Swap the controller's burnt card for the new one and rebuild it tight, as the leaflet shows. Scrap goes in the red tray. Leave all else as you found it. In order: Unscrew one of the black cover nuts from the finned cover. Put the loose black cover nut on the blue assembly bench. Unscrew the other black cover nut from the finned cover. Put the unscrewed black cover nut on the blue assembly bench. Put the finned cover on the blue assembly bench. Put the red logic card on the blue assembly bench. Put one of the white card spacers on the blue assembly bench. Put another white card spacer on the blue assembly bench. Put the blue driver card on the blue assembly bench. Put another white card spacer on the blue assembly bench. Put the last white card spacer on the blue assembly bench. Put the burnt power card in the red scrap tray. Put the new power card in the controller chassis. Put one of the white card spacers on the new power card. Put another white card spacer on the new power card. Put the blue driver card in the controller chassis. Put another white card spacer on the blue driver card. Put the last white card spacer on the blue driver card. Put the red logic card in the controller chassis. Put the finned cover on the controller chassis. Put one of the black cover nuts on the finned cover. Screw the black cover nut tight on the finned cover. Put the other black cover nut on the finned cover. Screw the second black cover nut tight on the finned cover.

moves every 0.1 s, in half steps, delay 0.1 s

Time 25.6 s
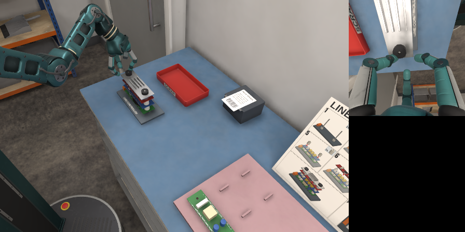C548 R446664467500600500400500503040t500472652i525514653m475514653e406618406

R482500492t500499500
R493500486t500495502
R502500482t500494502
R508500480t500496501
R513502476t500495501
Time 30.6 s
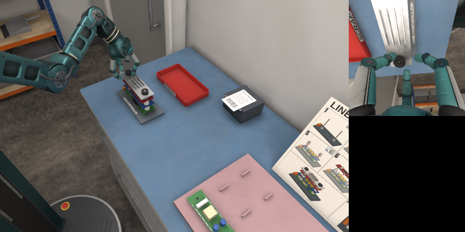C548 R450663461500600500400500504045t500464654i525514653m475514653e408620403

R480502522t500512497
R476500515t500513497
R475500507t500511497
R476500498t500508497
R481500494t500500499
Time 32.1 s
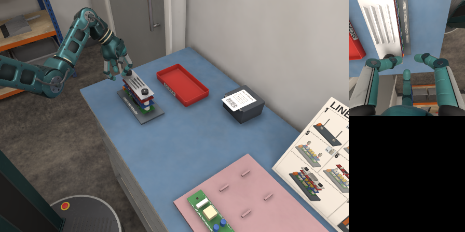C548 R444663458500600500400500503035t500479650i525514653m475514653e405624399

R524504502t500490502
R519500506t500500499
R508500510t500503500
R497500516t500504499
R492500520t500505499
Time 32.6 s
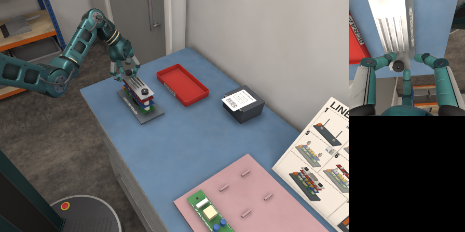C548 R450664458500600500400500503044t500465654i525514653m475514653e408623400

R490500520t500504499
R489500523t500506499
R487500524t500509498
R483500523t500511497
R481500518t500512497
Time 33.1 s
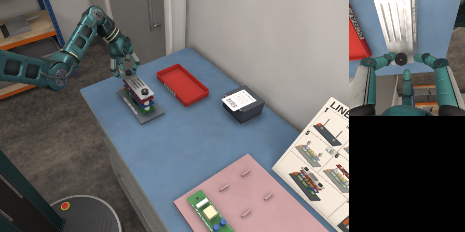C548 R449664463500600500400500503045t500464654i525514653m475514653e408619404

R478500510t500511497
R480500503t500508498
R480500499t500504499
R482500496t500497501
R488500490t500495502
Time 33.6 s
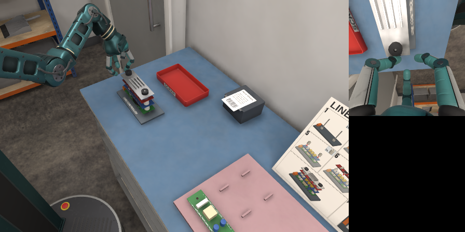C548 R444664466500600500400500503036t500477651i525514653m475514653e406618406

R498500484t500494502
R506500481
R513500476t500497500
R513502472t500495501
R515504471t500492502
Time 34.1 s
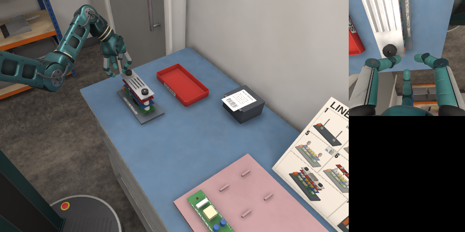C548 R443663463500600501400500502036t500478651i525514653m475514653e405621402

R518504474t500489503
R524504479t500487504
R527504486t500485504
R528504496t500485504
R524504502t500491502
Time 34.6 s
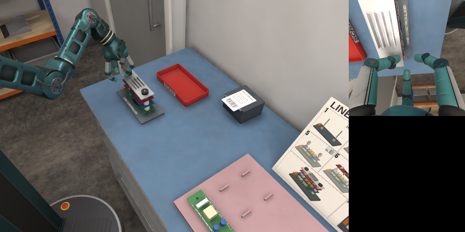C548 R446663457500600500400500503041t500471652i525514653m475514653e406624398

R519500506t500501500
R508500510t500505499
R499500515t500506499
R492500520t500505499
R490500520
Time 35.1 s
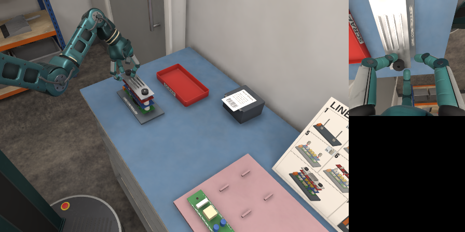C548 R450664459500600500400500503043t500468653i525514653m475514653e408622400

R499500520t500505499
R512500517t500508498
R518496504t500509498
R519490493t500506498
R514492491t500502499
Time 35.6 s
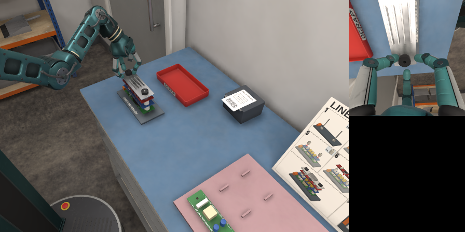C548 R452664463500600500400500503040t500472652i525514653m475514653e409619403

Rt500498501
Rt500497501
hold
Rt500502500i498499500m502499500
Rt500508500i493496500m507496500
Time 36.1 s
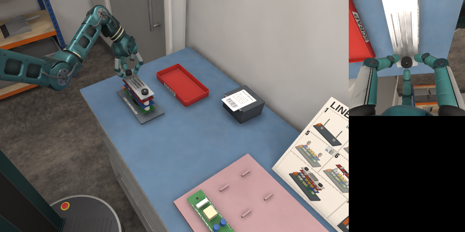C548 R454663461500600500400500503040t500472652i525514653m475514653e410619403

R500502500t500512500i489494500m511494500
Rt500504500i496498499m504498499
Rt500504498i494496497m506496497
Rt500507496i490494494m510494494
R500500500500496500500t500510495i487492493m513493493
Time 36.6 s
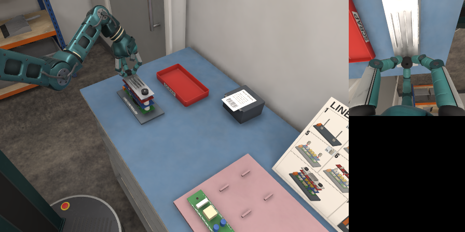C548 R454663462500600500400500503024t500479652i518510652m482510652e410619403

R500500500500474500500
R499500498500448500500m511494495
R499498498500432500500
R500498500500432500500
R500498500502456499500i489493494
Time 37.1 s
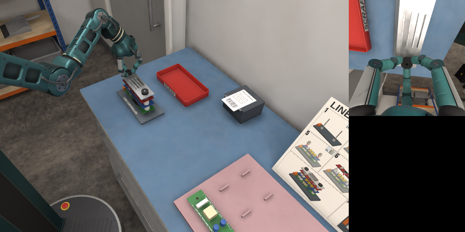C548 R454663461500600500404500471022t500481652i517510652m484509651e410622399

R502496499
R500496500500498500500
R500496500
hold
R500498500
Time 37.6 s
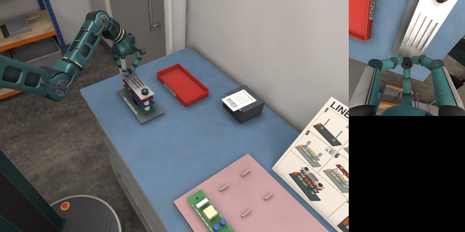C548 R454662462500600500412500453022t500481652i517510651m484509651e410624397

hold
hold
R499476498
R494454494i489492495m510493495
R465458474500498500500i489492495m510493495
R433478450500494500500i489492495m510493495
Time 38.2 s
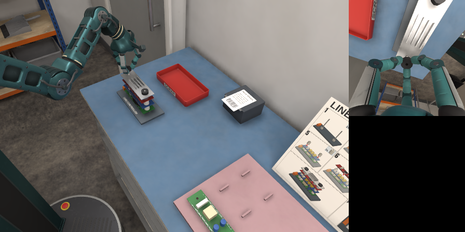C548 R453657461500600500412500453022t500481652i517510651m484509651e410623397

R415506435498494501500i489492494m510493495
R415534435498494501500i489492494m510493495
R437574450498492501500i489492494m510493495
R461602469499492503500i489492494m510493495
R479616484499494503500i489492494m510493495
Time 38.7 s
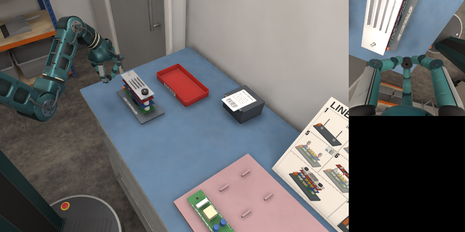C548 R434662447501600500415501448022t500481652i517510652m484509652e399634383

R488614491500494500500i489492494m510493495
R494596496i489492494m510493495
R497572497i489492494m510493495
R499546498i489491494m510493495
R500528500i490491494m510492495
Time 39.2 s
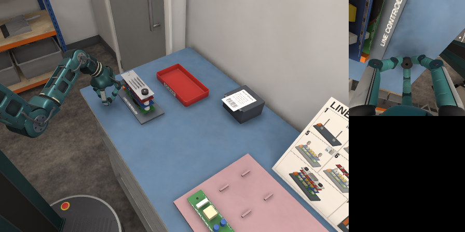C548 R431688445500600499417500444022t500481652i517510652m484509652e395638373

R503514501i490491494m510492495
Ri490491494m510492495
R500502500t500509496i490491494m510492495
Ri490491494m510492495
Rt500507497i492493496m507494496
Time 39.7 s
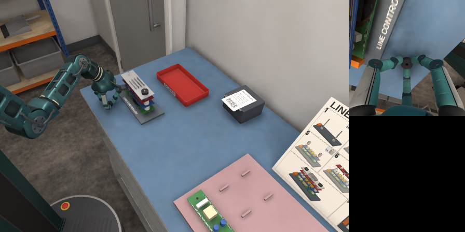C548 R431692445500600500417500444022t500481651i517510652m484509652e395638373

Rt500502499i497498499m503498499
R500500500t500499500i501500500m499500500
Rt500499500i501501500m499501500
Rt500498500i502501500m498501500
Rt500498500i502501500m498501500
R502496499t500494500i506503500m494503500
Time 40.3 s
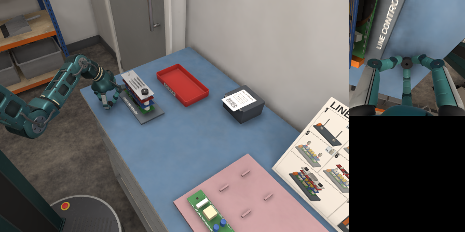C548 R431692445500600500417500444025t500479652i518510652m482510652e395638373

R500478500t500494500i507504500m492504500
R500454500i506503501m494503501
R504432499500502500500t500498501i503501501
R508416499500506500500
R514402497500512500500
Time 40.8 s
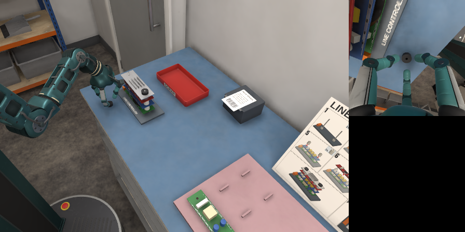C548 R432683445500600500417500445041t500472652i525514652m475514652e395638374

R523396494498516501500
R550410486498518501500
R578432480498518501500t500499500
R599458475498520501500
R609478471500524500500
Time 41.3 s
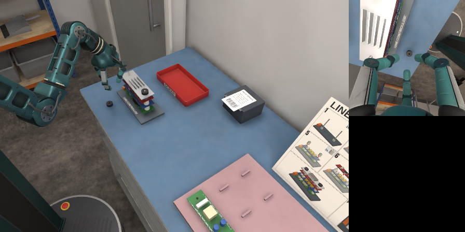C548 R442660442500600500410500457041t500472653i525515653m475515653e402634382

R609494471500524500500
R602500472500520500500
R583504476500516500500
R558504485499510498500
R530502494
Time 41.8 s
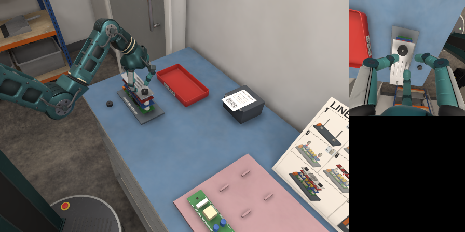C548 R469657434499600500403499475042t500471653i525515653m475515653e415629384

hold
hold
hold
hold
hold
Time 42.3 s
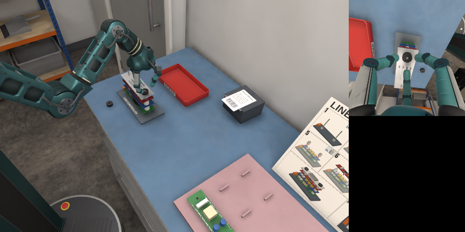C548 R473657434500600500403500477042t500471653i525515653m475515653e417628385

R499512498500502500500
R497524499
R497530499
R502528499
R509518497
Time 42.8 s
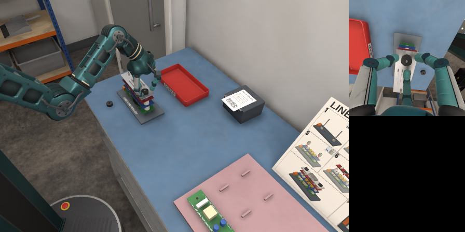C548 R472662433500600500403500478042t500471653i525515653m475515653e416629383

R517506494
R517502488
R510500481
R498500477
R491500476m504498499
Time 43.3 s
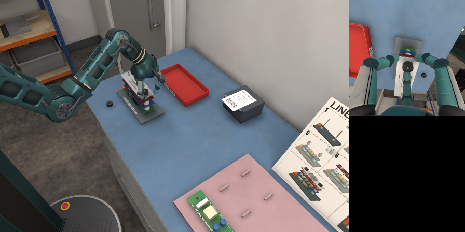C548 R475664431500600500403500477045t500471653i525515653m471517654e416630382

R493500475
R498500475m506496498
R502502476m508496498
R507500478m508495498
R515500482m507496498
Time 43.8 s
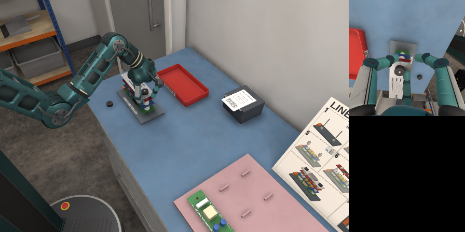C548 R474664425500600500403500477043t500471653i525515653m473516653e414632378

R522500486
R522500496
R518500508m501500500
R515498518m498501501
R513500523m496502502
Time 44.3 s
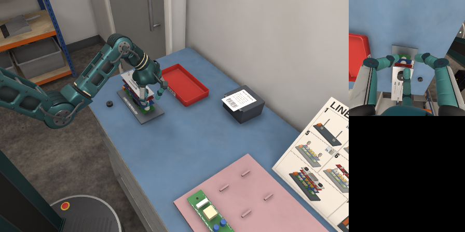C548 R479664423500600500403500477037t500471653i525515653m481511650e417631378

R511504524m494504502
R511504524m491505503
R505506526m488507504
R501506527m487508504
R495506527m486508505
